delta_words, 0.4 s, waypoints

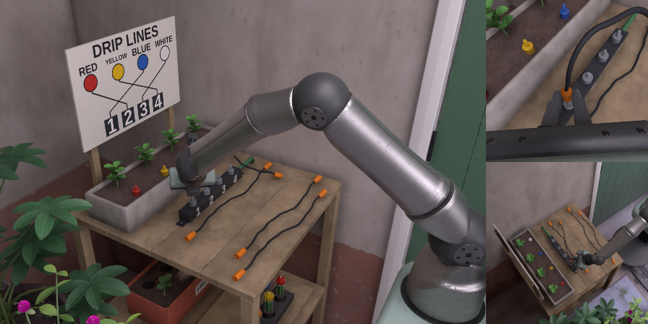R -133 692 1062, -11 72 69, 99 0 16, 15. Base. Camera 790, 0 50 86, 100 -1 0

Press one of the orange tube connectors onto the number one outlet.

R right 1 down 5 near 1 tipaway 0 close 15 B500500500
